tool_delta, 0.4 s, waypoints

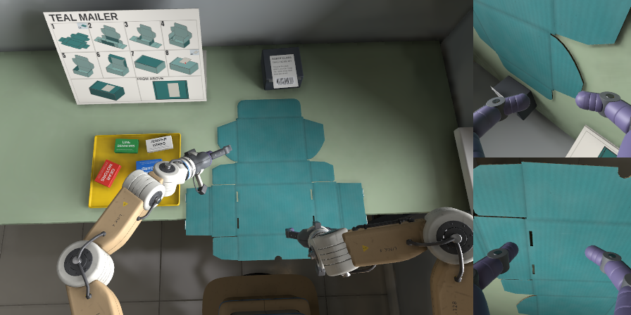R 192 1044 113, -1 96 27, -100 0 -4, 72, tips 0 -45 146, 0 44 147. L -55 1043 346, 53 66 53, -77 64 -2, 44, tips 0 31 131, 0 -30 132. Base. Camera 1930, 0 96 30, 100 0 0

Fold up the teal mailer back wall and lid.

R526515493500502500499t500500500i500499499 L491489512509502494503t500501499i500497499 B500500500
